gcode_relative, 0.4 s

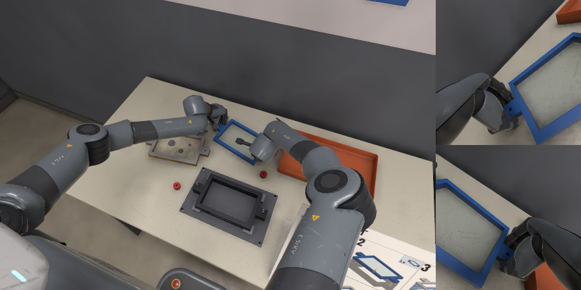R 679 -122 877, 0 0 -100, 97 -23 0, 24, tips 16 26 123, 25 66 125, 6 66 125, -14 43 56. L 742 110 877, 0 0 -100, -96 27 0, 26, tips 16 -23 124, 25 -66 125, 6 -66 126, -13 -40 66. Base. Camera 156 -164 1699, 50 24 -83, 39 -92 -3

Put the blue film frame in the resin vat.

T1 G91 G1 X0.5 Y0.9 Z4.7 A0.0 B0.0 C-0.3 S9.0
T1 M100 (thumb) -0.4 -1.0 0.0
T2 G91 G1 X0.1 Y0.2 Z5.4 A0.0 B0.1 C0.3 S9.6
T2 M100 (thumb) 2.2 -21.6 -8.4
T2 M100 (index) -0.8 8.0 -3.6
T2 M100 (middle) 0.0 8.0 -5.0
T2 M100 (ring) 0.2 -0.1 -3.2
